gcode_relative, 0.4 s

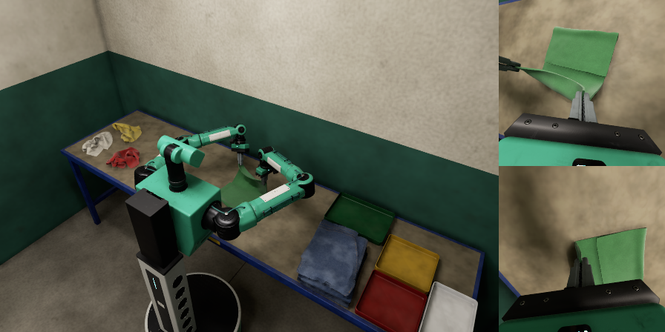R 612 -95 125, -6 1 -100, -98 19 6, 3. L 667 115 139, -42 -30 -86, 2 94 -34, 3. Base. Camera -679 -877 1470, 64 44 -63, 57 -82 0

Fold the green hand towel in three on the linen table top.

T1 G91 G1 X2.8 Y0.3 Z-19.8 A0.0 B0.0 C0.0 S0.9
T2 G91 G1 X5.1 Y-1.1 Z-22.4 A-0.3 B-1.5 C-0.1 S0.0
